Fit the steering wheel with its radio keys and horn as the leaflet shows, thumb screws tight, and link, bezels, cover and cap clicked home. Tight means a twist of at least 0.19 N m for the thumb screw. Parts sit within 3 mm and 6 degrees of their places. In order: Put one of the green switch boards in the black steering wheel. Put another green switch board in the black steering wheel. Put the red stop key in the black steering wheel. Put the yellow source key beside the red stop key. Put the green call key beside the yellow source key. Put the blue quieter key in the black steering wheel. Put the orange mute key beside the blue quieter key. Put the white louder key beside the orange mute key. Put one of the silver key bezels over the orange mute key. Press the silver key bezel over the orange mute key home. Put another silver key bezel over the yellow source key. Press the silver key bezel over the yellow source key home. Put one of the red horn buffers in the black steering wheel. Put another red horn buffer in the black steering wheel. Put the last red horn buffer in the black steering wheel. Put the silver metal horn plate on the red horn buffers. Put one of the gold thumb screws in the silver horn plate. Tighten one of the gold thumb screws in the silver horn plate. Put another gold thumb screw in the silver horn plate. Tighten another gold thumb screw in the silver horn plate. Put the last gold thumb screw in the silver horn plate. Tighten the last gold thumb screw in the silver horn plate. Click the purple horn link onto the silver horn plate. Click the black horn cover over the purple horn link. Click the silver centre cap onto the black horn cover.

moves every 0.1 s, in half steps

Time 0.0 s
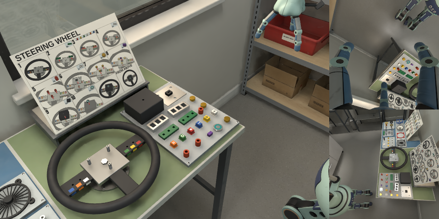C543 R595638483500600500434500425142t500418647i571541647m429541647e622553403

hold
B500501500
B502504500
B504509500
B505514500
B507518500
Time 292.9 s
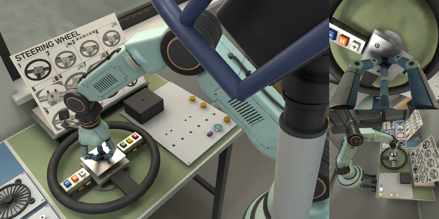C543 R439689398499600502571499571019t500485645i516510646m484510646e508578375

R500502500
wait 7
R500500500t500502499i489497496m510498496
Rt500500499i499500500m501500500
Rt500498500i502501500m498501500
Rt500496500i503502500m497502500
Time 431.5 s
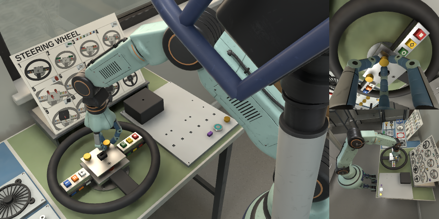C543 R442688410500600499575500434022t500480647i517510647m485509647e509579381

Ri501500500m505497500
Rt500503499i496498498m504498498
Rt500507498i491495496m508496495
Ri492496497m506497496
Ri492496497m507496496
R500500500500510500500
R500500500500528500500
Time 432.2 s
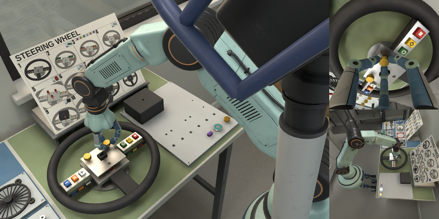C543 R442688410500600499574500432020t500481646i516509647m486508647e509579381

R501500501500550500500i492496496
R501500501500570500500
R500500500500584500500
R500500500500590500500t500507497i492495496m509495495
R500498500499590499500i491495496m510494495
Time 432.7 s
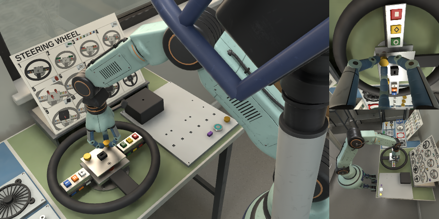C543 R441688410499600500509500400019t500481646i516509646m486508647e510579381

R500498500499590499500t500508496i490494495m511494494
R501500499500590500500
R501498499500588500500
R501498499499588499500i490495495
R501500499499590499500
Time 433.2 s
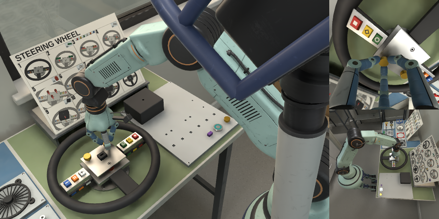C543 R441688410499600500438499421019t500481646i515509646m486508646e509579381

R503500497500590500500
R503498497500588500500
R503498497500590500500m510494495
R501500499499590499500
R500498497497590500500
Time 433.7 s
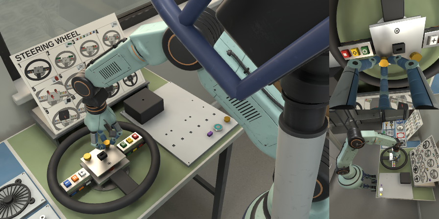C543 R441688411500600500400500501019t500482646i515509646m485508647e509579381

R500498497499590501500
R502498496500592500500
R502498496500590500500
R500498497500590500500
R500498497499588499500
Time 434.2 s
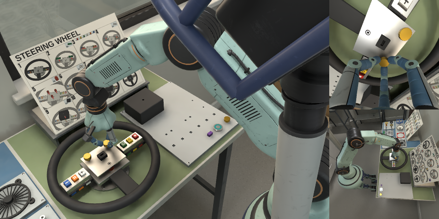C543 R442688411500600500434500575019t500482646i515510646m485509647e509579381

R500498497497588500500
R500498497499590501500
R500498497500590500500
R499498496500590500500t499507497m511493494
R499498496500588500500
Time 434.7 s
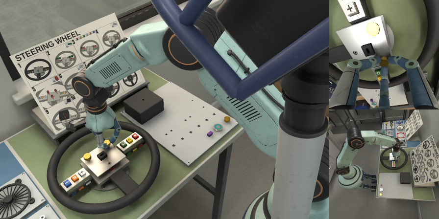C543 R442688411500600500512500599019t500483645i515510646m485509647e509579381

R499498499500590500500
R499498499500588500500
R499498499499590501500
R499498499499590501500
R499498499500588500500
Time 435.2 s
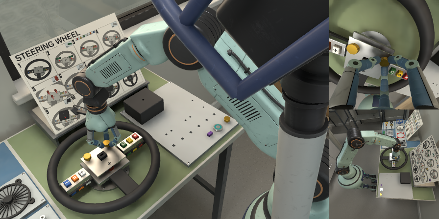C543 R442688411500600499582501557019t500482646i516509646m486509647e509579381

R499498499500588500500t499507497i490495495m512492493
R499498499500588500500
R499498499500580500500
R499498499500562500500t499507497i489496495m511492494
R500498500500540500500
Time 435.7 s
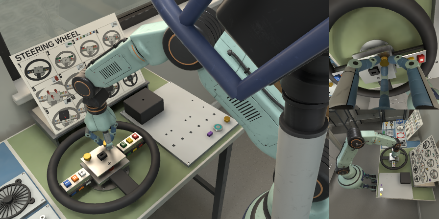C543 R442688410500600500600500495019t500482646i516510646m486509646e509579381

R500498500500516500500
Rt499505498i491497496m509493495
Rt499504498i492498497m507494496
hold
Rm508494496
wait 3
R499496499
hold
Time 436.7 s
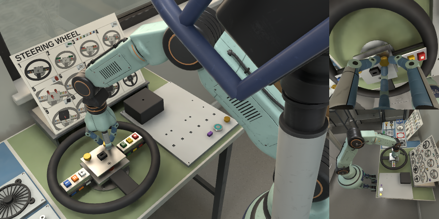C543 R442688410500600500599500488020t500482646i516510647m486509647e509579381

hold
Rt500504499i493497497m507495497
Rt500501500i498499499m502498499
Rt500499500i501500500m499501500
Rt500497500i502501500m498501500
hold
Rt500499500
Rt500501500
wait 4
R501502501
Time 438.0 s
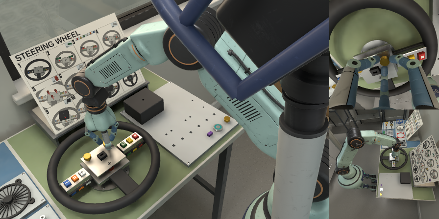C543 R442687410500600500599500488024t500480646i518512647m484510647e510579380

hold
Rt500499500m497501500
hold
hold
R500496500t500499500
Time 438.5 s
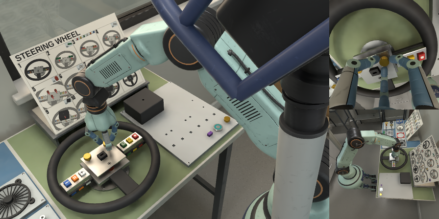C543 R442687410500600500599500488027t500479646i518512647m481511647e510579381

R500494500500498500500i501500500
R500492500500488500500
R500494500500474500500
R500496500500454500500t500499501
R500498500500436500500i500499500
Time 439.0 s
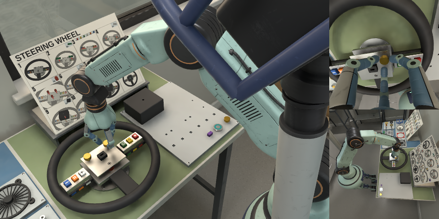C543 R442686410500600500599500514028t500478647i519512647m481511647e510578380

R500500500500418500500
R500500500500404500500
R500500500500400500500
R500500500501400501500
R500500500501400501500
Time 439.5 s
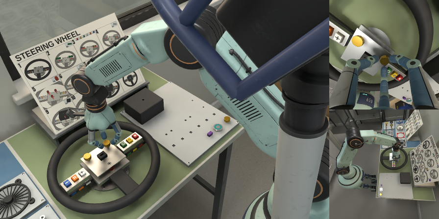C543 R442686410500600500559500581028t500478647i519511647m481511647e510578380

R500500500500398500500
R500500500500398500500
R500500500500398500500
R500500500500398500500
R500500500500396500500
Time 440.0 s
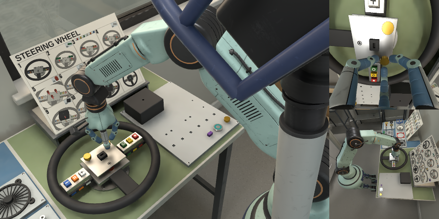C543 R442686410500600500469500595028t500478647i519511647m481511647e510578380

R500500500500398500500
R500500500500398500500
R500500500500400500500
R500500500500400500500
R500500500500398500500
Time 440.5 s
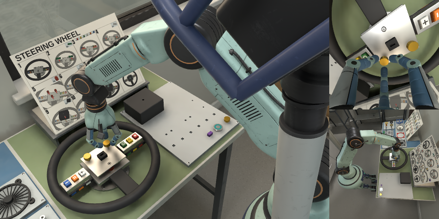C543 R442686410500600499402500521028t500478647i519511647m481511647e510578380

R500500500501398501500
R500500500501396501500
R500500500500398500500
R500500500501400499500
R499500501500400500500
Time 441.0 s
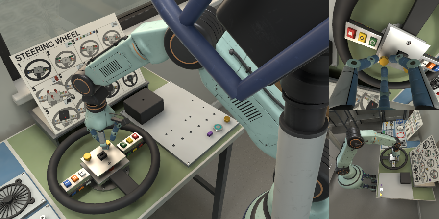C543 R442686410500600500426500432028t500478647i519511647m481511647e510578380

R500500500500400500500
R500500500501398501500
R499500499501398501500
R500500500500398500500
R500500500500398500500
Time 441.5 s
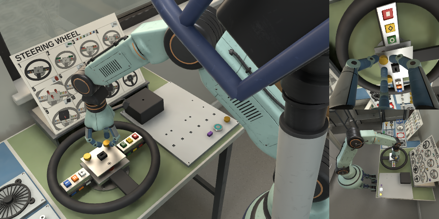C543 R442686410500600499512499401028t500478647i519511647m481511647e510578380

R500500500500400500500
R500500500501412501500
R500500500501424501500
R500500500500444500500
R500502500500464500500
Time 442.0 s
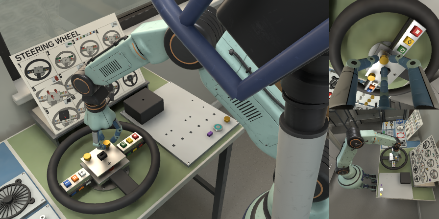C543 R442686410500600499572500431028t500478647i519511647m481511647e510578380

R500504500500482500500
R500506500
R500508500
R500508500
hold
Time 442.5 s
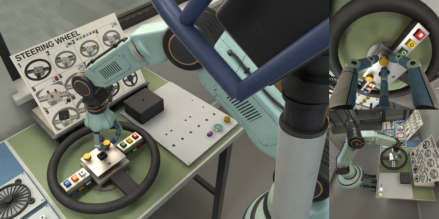C543 R442688410500600499576500434028t500478647i519511647m481511647e509579381

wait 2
Rt500506500i495498500m505497500
hold
Rt500506500i495497500m505497500
Rt500500499i500499499m505497499
Rt500504498i496497498m504498498
Rt500508497i492495496m507495496
Rt500511496i488494495m510494495
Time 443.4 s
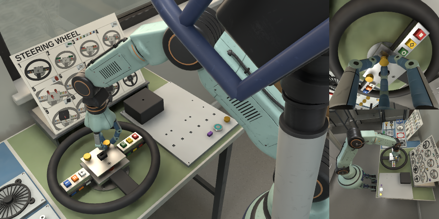C543 R442688410500600499575500434020t500481647i517509647m486508647e509579381

Rt500509497i491495496m508495496
hold
R500500500500510500500i491494496
R500500500500528500500t500508496
R500500500500550500500t500509496m508495495
R501500499500572500500i490494495
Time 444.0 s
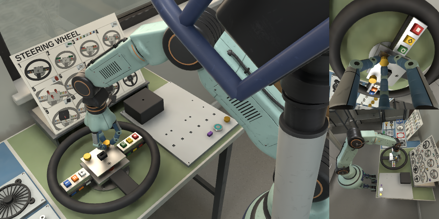C543 R442688410499600500565500424019t500482647i516509647m486508647e509579381

R501500499500584500500m509494495
R501500499499588499500t500510496i489493495m510494495
R501500499499588499500t500511495i488493494m511493494
R501500499500590500500i489493494m511494494
R501500499500590500500
